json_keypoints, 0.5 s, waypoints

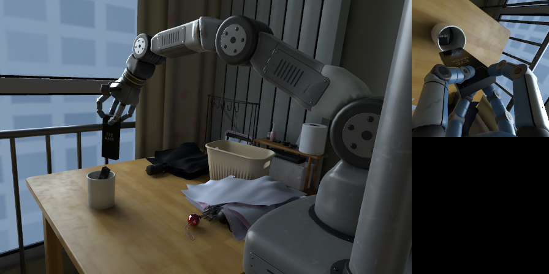R 645 153 269, 51 23 -83, 83 -37 41, 16, tips 0 -19 121, 22 0 121, 0 10 121, -12 0 121. Camera -141 492 427, 73 -65 -23, -65 -76 7
{"arm": {"points": [583.9, 126.0, 369.0, 630.1, 160.1, 262.2, 659.9, 146.8, 276.7], "thumb": [0.0, -19.2, 121.4], "index": [22.4, 0.0, 121.2], "middle": [0.0, 9.9, 121.5], "ring": [-11.6, 0.0, 121.3]}}

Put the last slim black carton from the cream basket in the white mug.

{"arm": {"points": [603.6, 135.1, 328.6, 656.9, 167.3, 225.4, 674.3, 156.9, 233.5], "thumb": [0.0, 4.6, 106.0], "index": [-8.5, -2.0, 103.1], "middle": [0.0, -20.9, 94.9], "ring": [18.3, -2.0, 98.3]}}
